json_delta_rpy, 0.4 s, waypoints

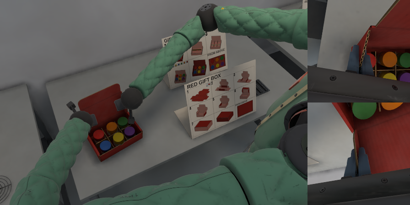R 724 76 153, 47 -26 -85, 47 88 -1, 2. L 795 273 153, 46 -27 -85, -49 -87 2, 3. Base. Camera 227 562 1076, 34 -50 -80, -80 -60 4

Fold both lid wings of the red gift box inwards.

{"right": {"position": {"x": -4.0, "y": -7.8, "z": -0.3}, "rotation": {"roll": 1.0, "pitch": -0.4, "yaw": 16.4}, "grip": 0.00}, "left": {"position": {"x": 1.0, "y": 2.0, "z": -0.5}, "rotation": {"roll": -0.1, "pitch": 0.1, "yaw": -2.0}, "grip": 0.00}, "base": {"forward": 0.0, "left": 0.1, "turn_left": 0.0}}
